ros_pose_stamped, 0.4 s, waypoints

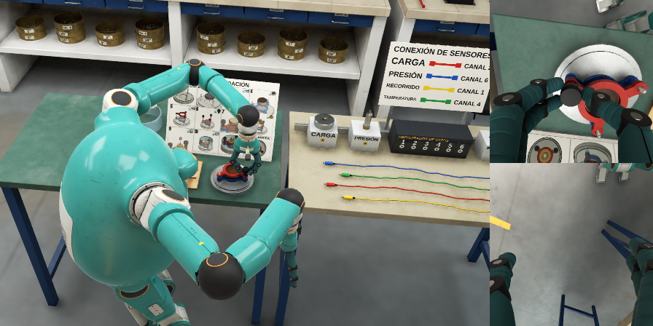R 297 -383 162, 0 0 -100, 0 100 0, 126, tips 0 -75 146, 12 74 147, -12 74 147. L 405 74 85, 0 0 -100, -90 43 0, 19, tips 0 20 146, 12 -17 147, -12 -16 147. Base. Camera -185 -1083 1260, 34 67 -66, 91 -42 4
right_pose: {position: {x: 0.2968, y: -0.3827, z: 0.1618}, orientation: {x: 0.001, y: -1.000, z: -0.001, w: 0.002}}
right_gripper: {position: 0.1261}
right_thumb: {thumb_x: 0.0000, thumb_y: -0.0749, thumb_z: 0.1456}
right_index: {index_x: 0.0115, index_y: 0.0737, index_z: 0.1467}
right_middle: {middle_x: -0.0115, middle_y: 0.0737, middle_z: 0.1467}
left_pose: {position: {x: 0.4051, y: 0.0740, z: 0.0851}, orientation: {x: -0.534, y: 0.846, z: 0.000, w: 0.002}}
left_gripper: {position: 0.0192}
left_thumb: {thumb_x: 0.0000, thumb_y: 0.0198, thumb_z: 0.1465}
left_index: {index_x: 0.0115, index_y: -0.0167, index_z: 0.1469}
left_middle: {middle_x: -0.0115, middle_y: -0.0163, middle_z: 0.1468}
base: {forward: 0.0000, left: 0.0000, turn_left: 0.000}

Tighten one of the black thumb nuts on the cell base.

right_pose: {position: {x: 0.2968, y: -0.3829, z: 0.1617}, orientation: {x: 0.001, y: -1.000, z: -0.001, w: 0.002}}
right_index: {index_x: 0.0115, index_y: 0.0736, index_z: 0.1468}
right_middle: {middle_x: -0.0115, middle_y: 0.0736, middle_z: 0.1468}
left_pose: {position: {x: 0.4048, y: 0.0714, z: 0.0842}, orientation: {x: -0.840, y: 0.543, z: 0.001, w: 0.001}}
left_gripper: {position: 0.0336}
left_thumb: {thumb_x: 0.0000, thumb_y: 0.0261, thumb_z: 0.1463}
left_index: {index_x: 0.0115, index_y: -0.0244, index_z: 0.1469}
left_middle: {middle_x: -0.0115, middle_y: -0.0246, middle_z: 0.1468}
base: {forward: -0.0001, left: -0.0001, turn_left: 0.000}
